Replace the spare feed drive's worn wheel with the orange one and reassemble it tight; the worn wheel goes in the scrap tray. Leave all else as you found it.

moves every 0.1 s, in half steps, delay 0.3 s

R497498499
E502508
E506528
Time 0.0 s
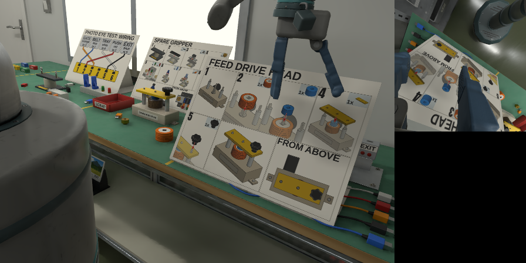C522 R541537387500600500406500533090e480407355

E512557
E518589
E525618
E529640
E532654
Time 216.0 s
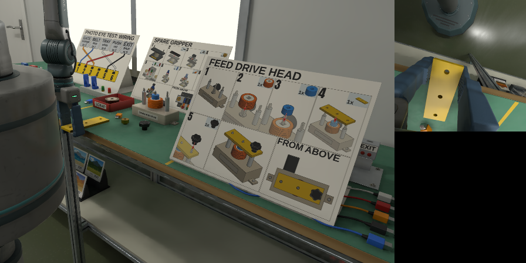C522 R398599472500600500419501559053e398439469

R499498496500500500500
R500498497
hold
hold
hold
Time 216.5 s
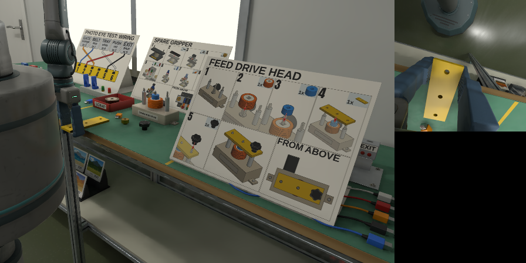C522 R398599472500600500419500559052e398440469

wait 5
R502496499
R500494500
R500488500
R499482498
R499476496
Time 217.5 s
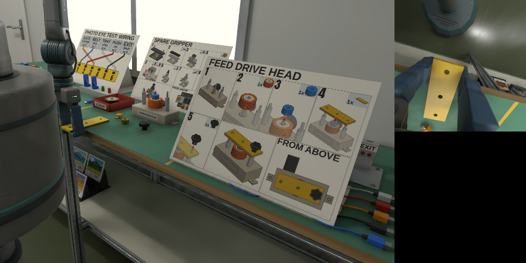C522 R398599472500600500419500559052e398440469

R499470496
R500466497
R500466497
R502478496
R500490497
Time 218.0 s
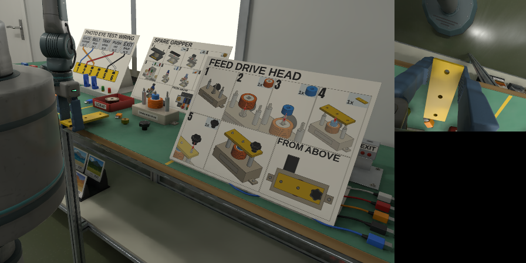C522 R398594472500600500419500559052e398435466

hold
hold
R503486498502496499500
R509472499502492499500
R516458498500490500500
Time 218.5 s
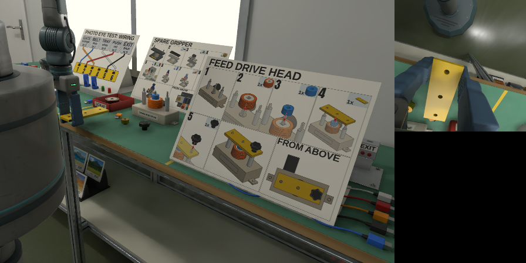C522 R398590472500600500419500559052e398431463

R519452499499486498500
R525454498499482498500
R532462499501478497500
R539470501500474500500
R544476503500474500500
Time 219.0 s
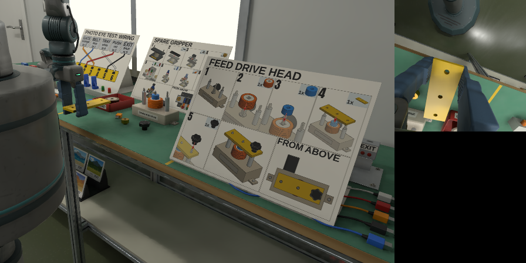C522 R401581473500600500414500551052e400424458

R544478500500474500500
R540478500502472499500
R540478500501472497500
R540480502499474498500
R540480504500474498500
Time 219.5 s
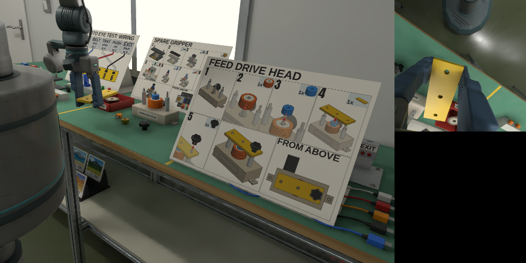C522 R412575474500600500404500528052e407418451

R541478504500472500500
R545478503500472500500
R544480504500474498500
R542480504500474498500
R540478504502472498500
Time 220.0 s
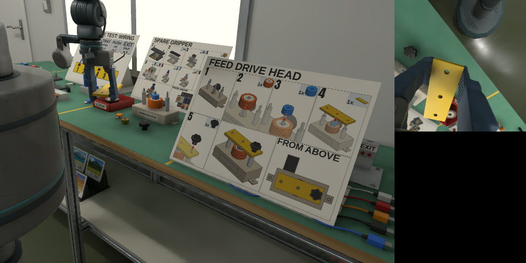C522 R423570475500600500400500502052e414415446

R542480504500472500500
R543484509500474500500
R544488514500474498500
R542490513501474498500
R542490514501472498500
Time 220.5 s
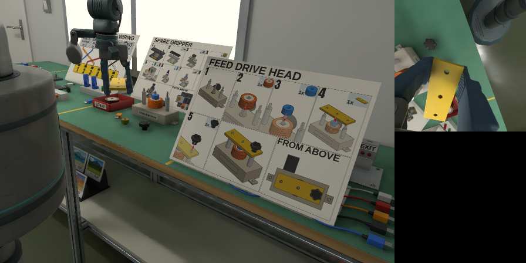C522 R435565477500600500403500476052e420413442

R542490514501472498500
R543492512501474498500
R545492514503474499500
R545492514502474501500
R543492514500474500500
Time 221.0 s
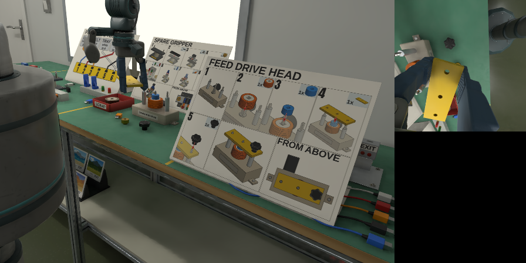C522 R446563481501600500412501452052e425414441

R543492516501472498500
R543490519501474498500
R545492522501478499500
R545496525501480499500
R546500528501484499500
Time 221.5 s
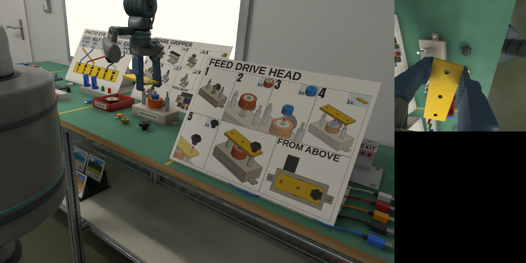C522 R458562485500600500427500431052e431417441

R543504531500486500500
R533516527500488500500
R522524518502492499500
R509528508
R500524500
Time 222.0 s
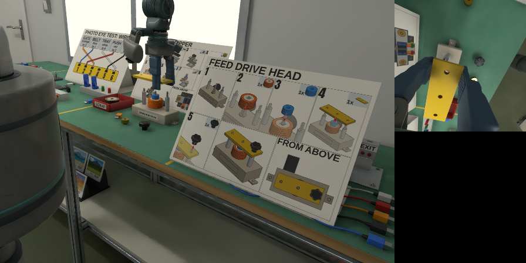C522 R470563493500600500439500420052e437422444

R496514498
hold
hold
hold
R500496497501498502500
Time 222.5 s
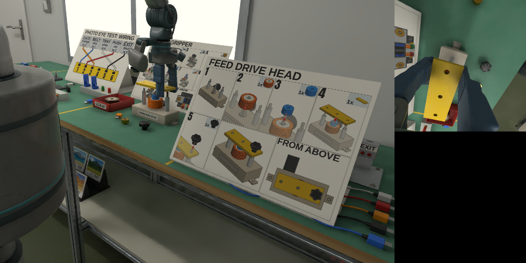C522 R472570495501600500441501419052e440428447

R502498499
R502500499
R500500497
R499500498501500502500
hold
R499498498
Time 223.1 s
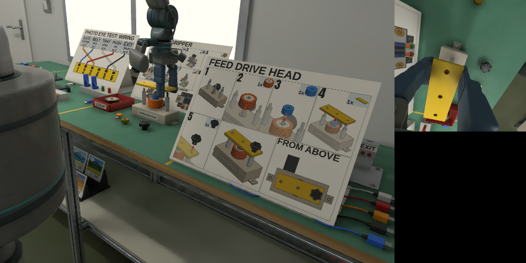C522 R473570495500600500442500418052e440429448

R500500497
R500500497500500500500
R499500498
hold
R499500498
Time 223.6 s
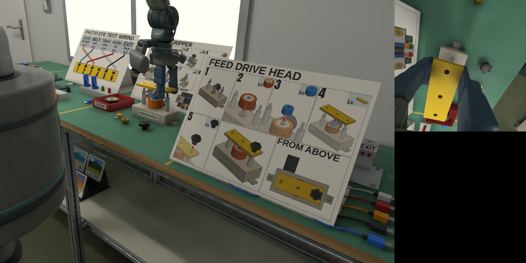C522 R473571495499600501442500418052e441429448

R499500498
R499500498
R499502498
hold
R500500497
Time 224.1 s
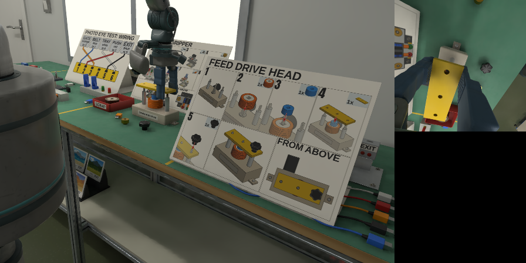C522 R473571495500600500442500418052e441430448

hold
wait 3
R499498498
hold
R499500498
R499500498
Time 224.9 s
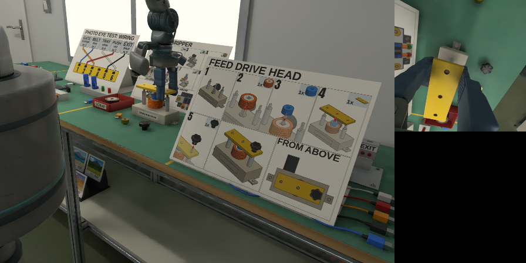C522 R473572495500600500442500418052e441430448

R499502498
hold
R499498498
R499498498
hold
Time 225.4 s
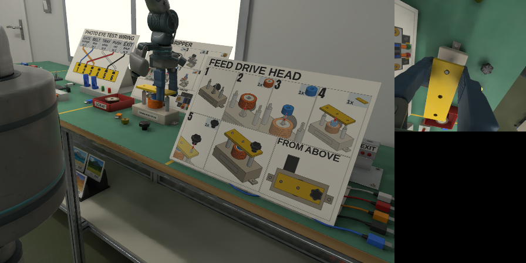C522 R472573495500600500442500418052e442431449

R499498498
R499500498
R499502498
hold
R499500498
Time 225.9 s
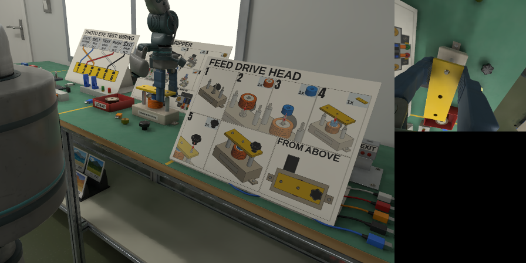C522 R472574495500600500442500418052e442431449

R499500498
R499502498
hold
R497500500
R497500500
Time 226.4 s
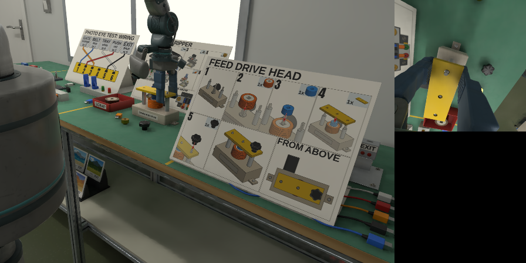C522 R472575495500600500442500418052e442432450

R499500498
hold
R500498497
R500500497
R499500498
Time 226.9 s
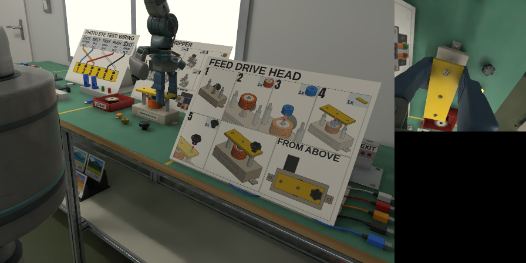C522 R472576495500600500442500418052e442433450

R499502498
hold
hold
R499502498498500501515
R499500498498500501507
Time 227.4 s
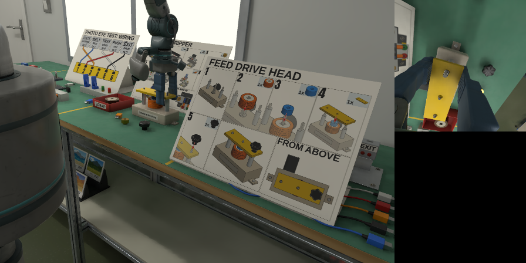C522 R472576495500600500442500418052e442433450

hold
hold
hold
R499496498500500500504
hold
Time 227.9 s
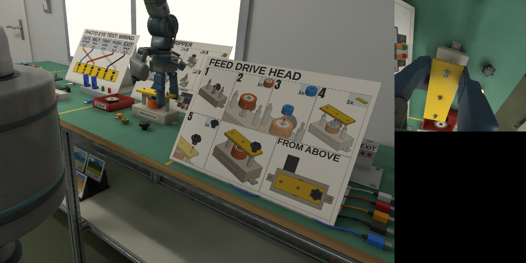C522 R472577495500600500442500418060e442433450

R499498498502500499505
R497498495
R494496492500500500500
R494488492
R494480495
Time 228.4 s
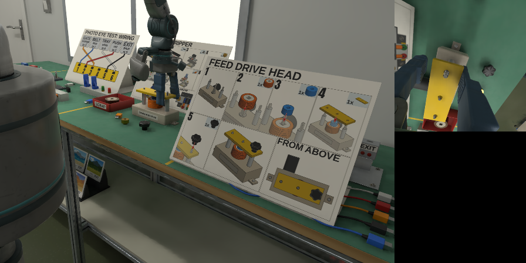C522 R472577495500600500442500418066e442433450

R496470498
R499460498
R499450498
R500450500
R500466500
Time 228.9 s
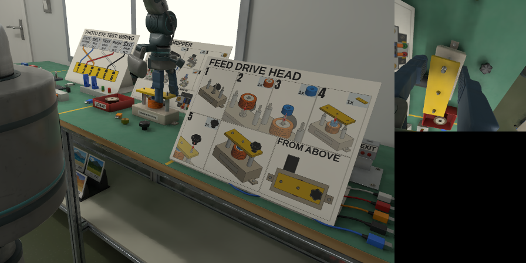C522 R471573494500600500442500418066e441430449

hold
hold
hold
R494496487500500500497
R486496473
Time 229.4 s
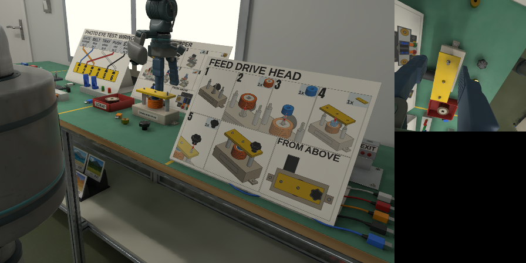C522 R471564494500600500442500418066e439425445

R479494461500500500492
R476494453500498500490
R471500449
R470506450
R470514453
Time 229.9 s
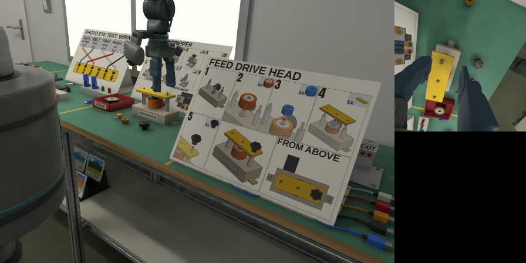C522 R470564491500600500442500418058e438422443

R470520457500498500496
R471526462
R475532467
R482542474
R489550483
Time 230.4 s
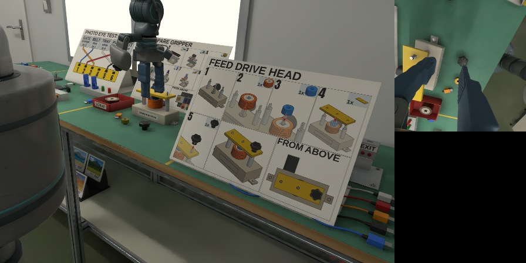C522 R462566478500600500443500418051e436418440

R493556490
R497556495
R499544498
R500528500
R500512500
